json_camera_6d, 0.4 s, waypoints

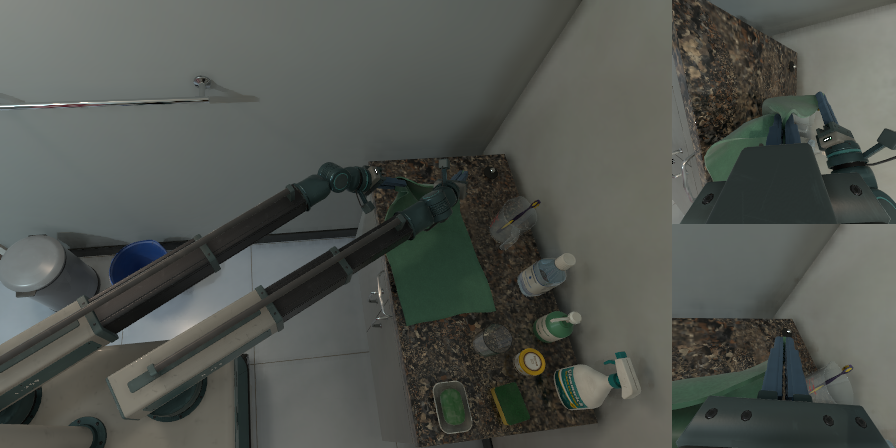R 367 -143 1227, 50 -42 76, 86 14 -49, 3. L 183 -112 1207, 79 2 61, 54 -49 -68, 3. Camera 2075, 7 -44 -90
{"right": {"position": [0.367, -0.143, 1.227], "rotation": [-0.098, -0.898, -0.428, 0.859, 0.141, -0.493], "gripper": 0.003}, "left": {"position": [0.183, -0.112, 1.207], "rotation": [-0.287, -0.869, 0.402, 0.540, -0.494, -0.682], "gripper": 0.003}}

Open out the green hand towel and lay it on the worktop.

{"right": {"position": [0.367, -0.142, 1.227], "rotation": [-0.099, -0.898, -0.430, 0.858, 0.142, -0.493], "gripper": 0.000}, "left": {"position": [0.183, -0.111, 1.207], "rotation": [-0.288, -0.869, 0.403, 0.540, -0.495, -0.681], "gripper": 0.000}}
